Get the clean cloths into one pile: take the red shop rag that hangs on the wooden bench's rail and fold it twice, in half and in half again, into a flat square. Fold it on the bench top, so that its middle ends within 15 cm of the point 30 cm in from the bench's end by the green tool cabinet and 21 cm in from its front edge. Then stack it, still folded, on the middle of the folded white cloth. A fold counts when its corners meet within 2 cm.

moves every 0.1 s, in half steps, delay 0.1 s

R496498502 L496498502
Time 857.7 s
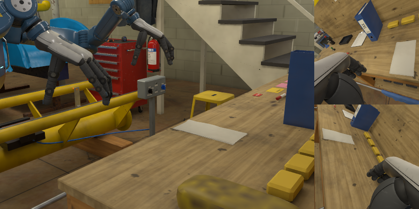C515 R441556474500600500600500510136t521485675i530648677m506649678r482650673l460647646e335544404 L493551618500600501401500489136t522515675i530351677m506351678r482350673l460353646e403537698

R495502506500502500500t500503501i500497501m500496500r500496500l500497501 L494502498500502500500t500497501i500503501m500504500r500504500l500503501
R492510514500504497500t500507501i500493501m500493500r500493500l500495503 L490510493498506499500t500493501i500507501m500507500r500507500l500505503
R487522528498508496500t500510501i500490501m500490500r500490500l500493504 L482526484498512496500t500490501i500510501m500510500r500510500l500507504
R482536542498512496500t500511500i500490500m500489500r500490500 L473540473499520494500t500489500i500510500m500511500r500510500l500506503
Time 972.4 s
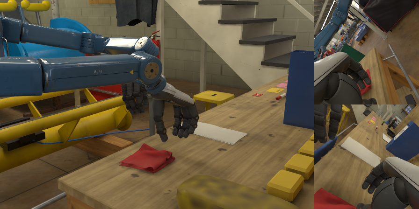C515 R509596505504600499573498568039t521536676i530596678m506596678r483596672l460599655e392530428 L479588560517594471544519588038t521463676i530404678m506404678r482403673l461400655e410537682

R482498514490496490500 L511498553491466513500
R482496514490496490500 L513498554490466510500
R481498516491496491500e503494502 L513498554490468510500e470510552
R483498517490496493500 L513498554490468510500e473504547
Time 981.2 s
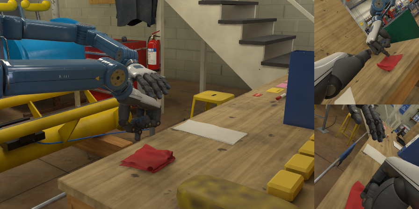C515 R482599507502600504565496576000t530562614i524568677m509562605r486557594l469555585e375527416 L483590575519591464458541581018t583367618i528332668m505324673r476318658l445336631e398527709

Lt452563493i499572503m504586429r509603433l521597457
Li500530496r505540434l507554444
Lt480524495i500509498l506513464
Lt494504497m500501495r500500490l505501490
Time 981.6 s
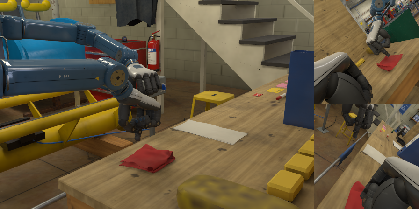C515 R482599507502600504565496576000t530562614i524568677m509562605r486557594l469555585e375527416 L483590575519591464458541581000t534434616i524423680m509438609r486443599l466445595e398527709

L497498498t497502498i501508498l502500493
R491498499501502498500 L495500486
R483500493504504495500 L493504468
R474502484509506491500 L489508440
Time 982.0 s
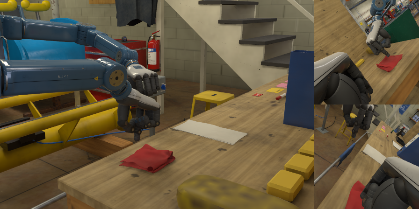C515 R481599506502600504566495575000t530562614i524568677m509562605r486557594l469555585e374527415 L483590573519591463458541581000t530437614i525433677m509438606r486443594l468445585e398527708

R466504475511506488500 L486512416e540496435
R460506474512508487500 L486514403500502500500e543496423
R459506475513510485500 L485514401e541508416
R459508475512510487500 L490514404e534520419
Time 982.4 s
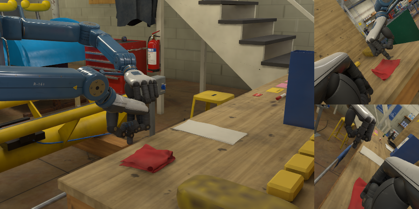C515 R474601501512599512569483571000t530562614i524568677m509562605r486557594l469555585e362526409 L482594554517591463459541582000t530437614i525433676m509438606r486443594l468445585e406525696

R460510476512508487500 L493518411500500497500e528530419
R465512477511508488500 L501518417
R468510479510508490500 L506518423
R470514481510506493500 L507520429
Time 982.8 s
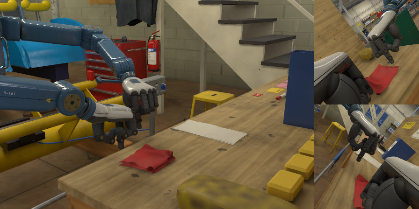C515 R467603496523596519571470564000t530562614i524568677m509562605r486557594l469555585e349523404 L482598534517592464460540582000t530437614i525433676m509438606r486443594l468445585e412530680

R473512483509506491500 L508516437
R479508488507504493500 L507512453
R486504495504502495500 L504506471
R492502501501502498500 L501500488
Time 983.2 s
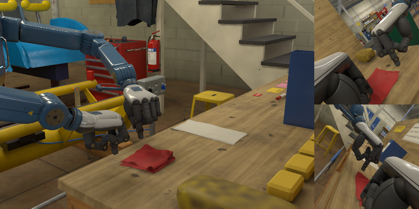C515 R463605492529593524571463560000t530562614i524568677m509562605r486557594l469555585e341520401 L484602522517592464459540582000t530437614i525433676m509438606r486443594l468445585e415535667

hold
hold
hold
hold
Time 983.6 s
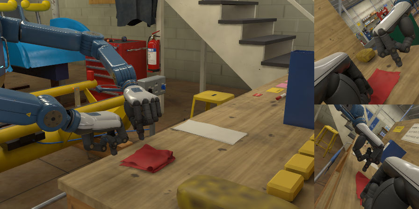C515 R463606492529593524571462559000t530562614i524568677m509562605r486557594l469555585e340520401 L484602521518591463459541582000t530437614i525433676m509438606r486443594l468445585e415536665

hold
hold
R498498506 L496498502
hold
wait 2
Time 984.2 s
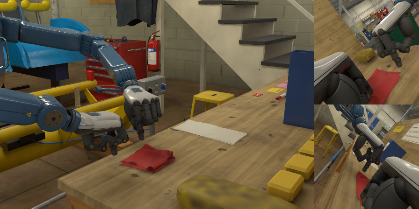C515 R463606492529593524571462559000t530562614i524568677m509562605r486557594l469555585e340520401 L484602521518591463459541582000t530437614i525433676m509438606r486443594l468445585e415536665

R509508514
R522518521
R524524522
R518524516
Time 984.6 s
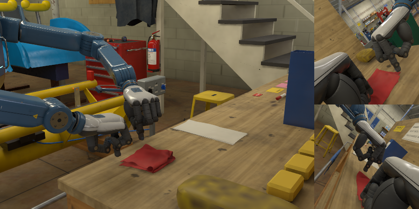C515 R466609494529593524571462559000t530562614i524568677m509562605r486557594l469555585e344522402 L484602521518591463459541582000t530437614i525433676m509438606r486443594l468445585e415536665

R509520511
R501514506 Le504490491
R496510505
R498506503
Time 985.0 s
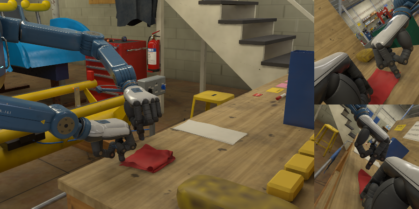C515 R468614496529593524571462559000t530562614i524568677m509562605r486557594l469555585e348525404 L485602521519591463459541582000t530437614i525433676m509438606r486443594l468445585e415536665

R498502503
hold
R496502499
R492502497i500501500
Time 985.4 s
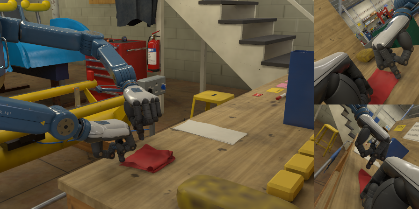C515 R468614496530592524571462559000t530562614i524568677m509562605r486557594l469555585e348526404 L484602521518591463459541582000t530437614i525433676m509438606r486443594l468445585e416535665

R492502494
R492502494
R492502494i500502501
R491502496i499503501
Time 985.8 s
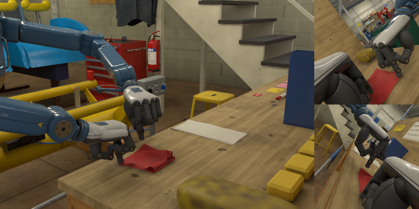C515 R467614494530592524571462559000t530562614i525567676m509562605r486557594l469555585e347525403 L484602521518591463459541582000t530437614i525433676m509438606r486443594l468445585e416535665

hold
hold
hold
R500500500 L497498500499500502500
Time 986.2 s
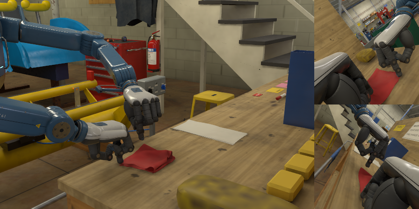C515 R467614493530592524571462559000t530562614i524569677m509562605r486557594l469555585e346525403 L484602521518591463459541582000t530437614i525433676m509438606r486443594l468445585e416535665

R502500497i500499500 L497500498498502503500
R501500496 L496502495498502503500
R501500496 L496502495496502505500
R502500494 L495502496498502506500
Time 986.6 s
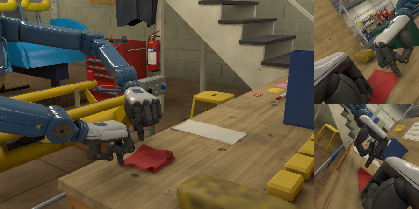C515 R467614492529592524571462559000t530562614i524569677m509562605r486557594l469555585e346525403 L484603520516591462460541582000t530437614i525433676m509438606r486443594l468445585e416534664

R502498497 L497500498498502506500
R501498498i500499500 L496500495496502505500
R499494502i500499500 L497502498496500505500
R496488505i500498500 L495502496496500505500
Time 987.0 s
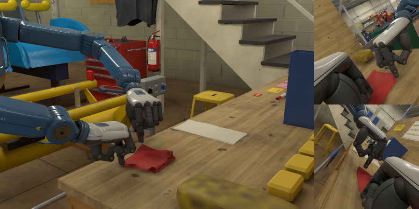C515 R468614491529593524571462559000t530562614i524569677m509562605r486557594l469555585e346525403 L484604518511591460459541581000t530437614i525433676m509438606r486443594l468445585e416535662

R496480509 L495502496498502506500e495524489
R492480524502500497500i500501500 L497502498499502504500e496526485
R489484539504500495500i500501500 L500498497498502503500e495530486
R488494548505500494500 L495502496496502505500e494530488
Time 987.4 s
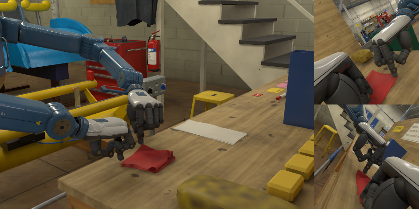C515 R467611494531592525571460559000t530562614i525566676m509562605r486557594l469555585e345524403 L484605517507591459458540581000t530437614i525433676m509438606r486443594l468445585e416539661

R493502544506500492500 L496504495496500505500e493532485
R495508534i500502501 L499502494496500505500e493530485
R498510520 L498504496498502506500e494532481
R497506510 L497500498e495524486
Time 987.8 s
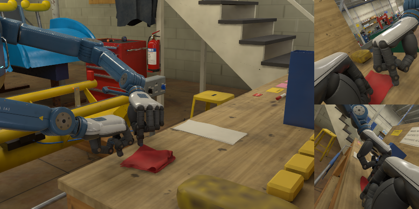C515 R467612502534590528569456558000t530562614i525565676m509562605r486557594l469555585e346528404 L484606516502590456457540581000t530437614i525433676m509438606r486443594l468445585e415544660

R496500505i499502501
hold
hold
hold
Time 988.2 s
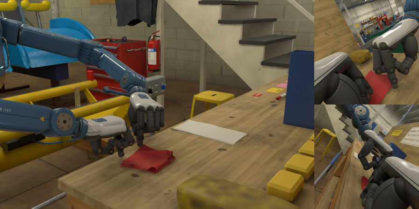C515 R467612502534590528569456557000t530562614i524568677m509562605r486557594l469555585e347529404 L484606516502590456458540581000t530437614i525433676m509438606r486443594l468445585e414546659

hold
R495496504500498500500 L498496503
R493494503499496502500 L496496505500500497500
R496490499497496500500 L496494505501498496500
R496490499497496500500 L496494505
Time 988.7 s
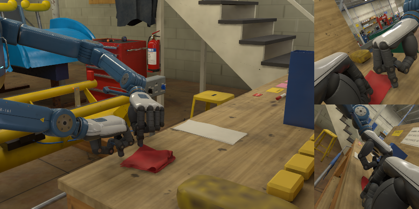C515 R467612502533590528569457559000t530562614i524568677m509562605r486557594l469555585e347527404 L484606516502590456458541581000t530437614i525433676m509438606r486443594l468445585e414545660

R496492499499496502500 L498494503501500498500
R496492499498494503500e512488501 L498496503501500498500
R496492502498494503500e513490502 L496494505
R497488493499496502500e504494501 L497492508502498494500
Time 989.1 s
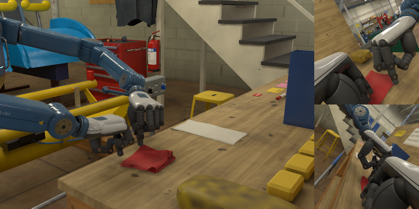C515 R466611500531591528567458562000t530562614i524568677m509562605r486557594l469555585e348524404 L484606516504590457458540581000t530437614i525433676m509438606r486443594l468445585e415543660

R497488473 L496492512504496491500
R502488457 L497488515505496489500
R508498451 L496486519507498487500e506466509
R514508456 L496486519505498489500e502476511
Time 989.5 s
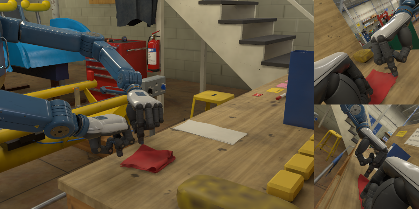C515 R467609494530591528566459563000t530562614i524568677m509562605r486557594l469555585e345522403 L484605519510591459458541581000t530437614i525433676m509438606r486443594l468445585e416535662

R511516474 L496490516504496491500e500498507
R507518490 L495492511503498492500
R501518498
R498512499 L493496503501500498500
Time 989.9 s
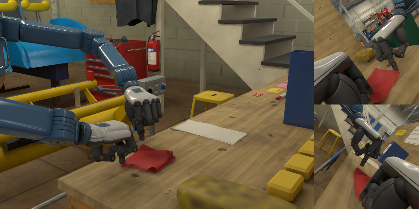C515 R470612488529591528566459563000t530562614i524568677m509562605r486557594l469555585e345524403 L485603522518591463460541582000t530437614i525433676m509438606r486443594l468445585e416533666

R497504500
R498502503
R499502509
R498500513500500500500 L499498502
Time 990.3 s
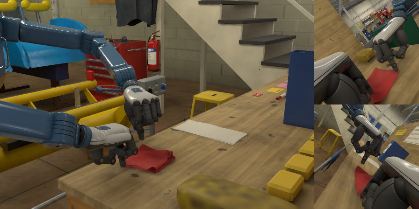C515 R470614488530591528566459563000t530562614i524568677m509562605r486557594l469555585e346525403 L484603522518591463460541582000t530437614i525433676m509438606r486443594l468445585e416534666

R496500516
R494500518
R494500518
R496500516
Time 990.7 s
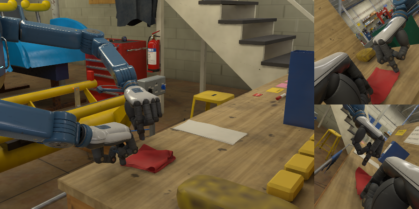C515 R469614490530591528566459563000t530562614i524568677m509562605r486557594l469555585e346525403 L485603522518591463460541582000t530437614i525433676m509438606r486443594l468445585e416533666

R496500516
R496500516
R494500518
R496500516
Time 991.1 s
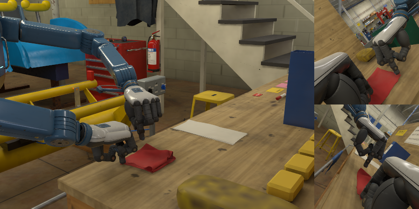C515 R469614493530591528566459563000t530562614i524568677m509562605r486557594l469555585e347525403 L485603522518591463460541582000t530437614i525433676m509438606r486443594l468445585e416533666

R496500512
hold
hold
R498496503 L510500510
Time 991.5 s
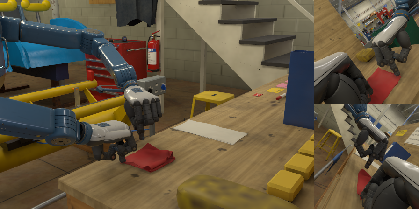C515 R469614494530591528566459563000t530562614i524568677m509562605r486557594l469555585e348525404 L485603522518591463460541582000t530437614i525433676m509438606r486443594l468445585e416533666

R496490502i500499499 L529506518e501500491
R495484496 L548512525e497530488
R493482490i500500501 L557518524
R494488481i500498500 L546522516
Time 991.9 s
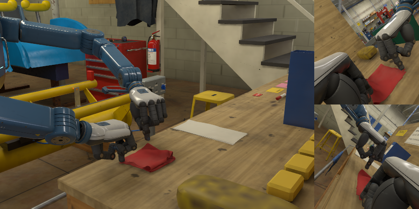C515 R468613494530591528566459563000t530562614i525567676m509562605r486557594l469555585e347525403 L491605525518591464460541582000t530437614i525433676m509438606r486443594l468445585e416534665

R495500476 L526526504
R498508479i500501500 L510526497
R501512491i500502501 L501524498
R503510502 L497520500
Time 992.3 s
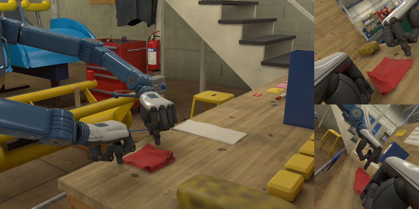C515 R468613489530591528566459563000t530562614i525566676m509562605r486557594l469555585e344524403 L499610527517591463460541582000t530437614i525433676m509438606r486443594l468445585e414544661

R503504507 L496512502
R504500508 L494504501
R506500509i499503501
R506500509
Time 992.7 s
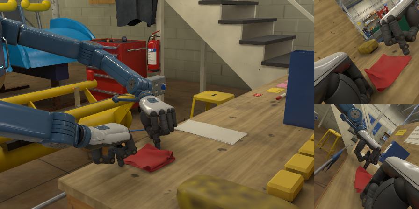C515 R469614489530591528566459563000t530562614i525566676m509562605r486557594l469555585e346525403 L499614527518591463460541582000t530437614i525433676m509438606r486443594l468445585e414547661

R505500511i499504501
R505498514 Li499498501
R505498514
R505498514i499504501
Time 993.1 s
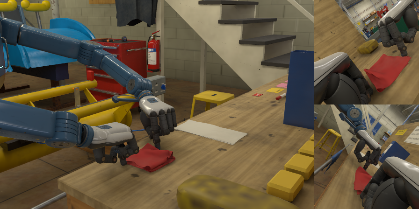C515 R471614491530591528566459563000t530562614i525566676m509562605r486557594l469555585e348526404 L499614527518591463460541582000t530437614i525433677m509438606r486443594l468445585e414547661

R506498512i499505502
R506498512e518504506 Li500501500
R505498511i499505502e516500504
R506498512 Li499500500
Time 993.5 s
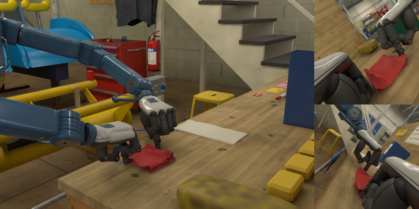C515 R472614493530591528566459563000t530562614i524569677m509562605r486557594l469555585e350526404 L498614527518591463460541582000t530437614i524432677m509438606r486443594l468445585e414547661

R506498512 L497498500i499498501
Ri500501500
hold
hold
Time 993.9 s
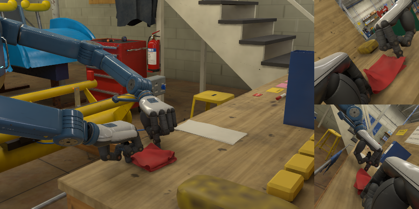C515 R473614495530591528566459563000t530562614i524568677m509562605r486557594l469555585e352526405 L499614527518591463460541582000t530437614i525433677m509438606r486443594l468445585e414547661

hold
Ri499504501 L498478503i499497501
R498498503 L493456503e509468501
L474452484i500499500e513446499
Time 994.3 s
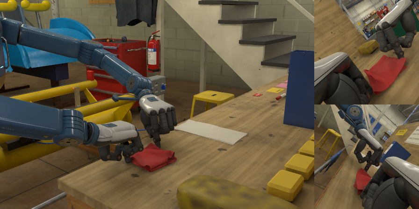C515 R474614495530591528566459563000t530562614i524567677m509562605r486557594l469555585e352526405 L499611527518591463460541582000t530437614i524431677m509438606r486443594l468445585e414546661

Ri499505501 L451466465e514442488
L438490453i500501500e511460474
L438506453i500501500e504494474
Ri499506502 L453520466e498524479
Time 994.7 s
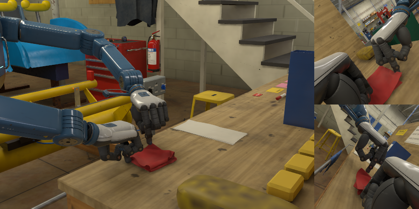C515 R473614495530591528566459563000t530562614i524568677m509562605r486557594l469555585e352526405 L489606519519591463460541582000t530437614i524431677m509438606r486443594l468445585e417533660

L477528488i500501500e497526483
Ri499505501 L492524501e499512487
Ri499502500 L493518503
R499498504i499502500 L496508502
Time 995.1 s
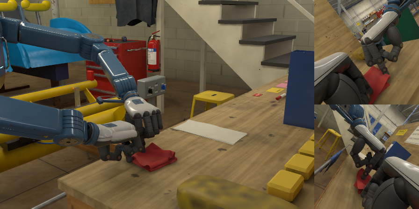C515 R474614495530591528566459563000t530562614i524572678m509562605r486557594l469555585e352526405 L485612516518591463460541582000t530437614i525433676m509438606r486443594l468445585e416538658

R498500506i500496499
R499500509i500497499
R499500512i500499500 Li500498501
R498502513i500499500
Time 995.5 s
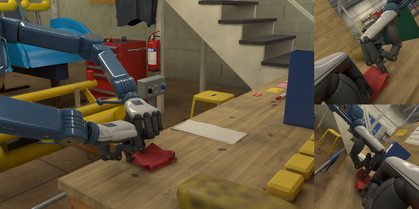C515 R474614495530591528566459563000t530562614i524571677m509562605r486557594l469555585e352526405 L485613516518591463460541582000t530437614i525433676m509438606r486443594l468445585e416539658

R495502514i500499500
R495502514i500498499 Li499498501
R495500514 L496500499
R495500511i500498499
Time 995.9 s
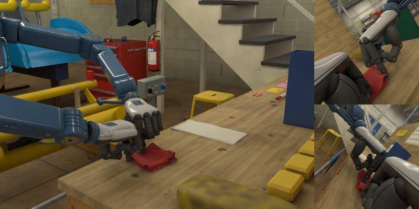C515 R474614497530591528566459563000t530562614i524570677m509562605r486557594l469555585e353526405 L486613516518591463460541582000t530437614i524431677m509438606r486443594l468445585e416539658

Ri501495498 L494500501
R496502505i500496499
hold
hold
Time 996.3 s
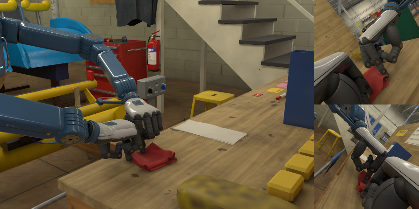C515 R473614498530591528566459563000t530562614i524568677m509562605r486557594l469555585e354526406 L486613516518591463460541582000t530437614i524432677m509438606r486443594l468445585e416539658

Ri500498499 L490502500497500490500
L486502502494500481500
L486504505492498477500
Ri500501500 L488504503490498473500
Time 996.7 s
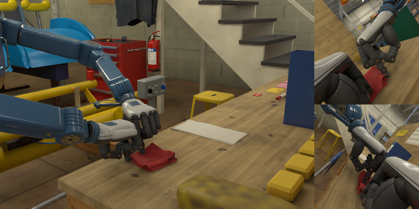C515 R473614498530591528566459563000t530562614i525566676m509562605r486557594l469555585e354526406 L485613516527588461464546581000t530437614i524432677m509438606r486443594l468445585e413547661

L488504503491498471500
L490502503494498481500
Ri499502501 L496502502496498492500
Ri499503501
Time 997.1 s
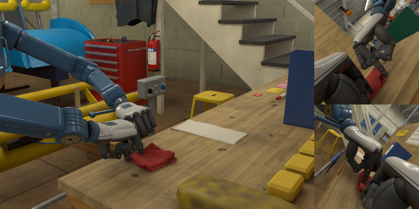C515 R473614498530591528566459563000t530562614i525565676m509562605r486557594l469555585e354526406 L484613516540581458471555578000t530437614i524432677m509438606r486443594l468445585e404568664

hold
Ri499503501
Ri499503501
R496500499
R494500495i499503501
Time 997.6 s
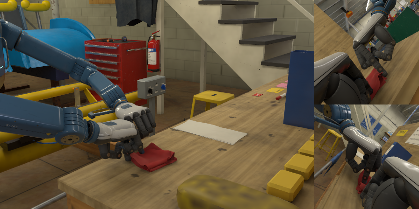C515 R473614498530591528566459563000t530562614i524567677m509562605r486557594l469555585e354526406 L484613516541581457471556578000t530437614i524432677m509438606r486443594l468445585e403570664

R494500495
R493498493
R493498493
R492498494i500498499
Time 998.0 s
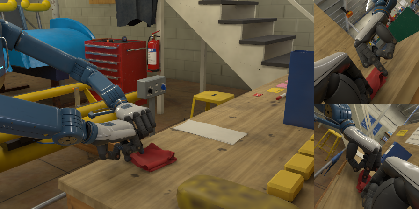C515 R472614497530591528566459563000t530562614i524571678m509562605r486557594l469555585e352526405 L484613516541581457471556578000t530437614i524432677m509438606r486443594l468445585e403570664

Ri500497499
hold
hold
Ri500497499
R496496505i500496499
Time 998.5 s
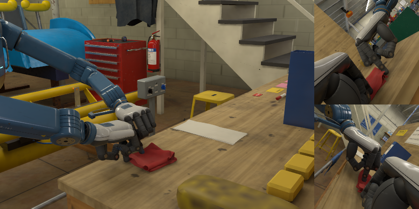C515 R471614496530591528566459563000t530562614i524570678m509562605r486557594l469555585e351526405 L484613516541581457471556578000t530437614i524432677m509438606r486443594l468445585e403570664

R494492508
R492490511i500496499
R489492515
R490494517i500502501
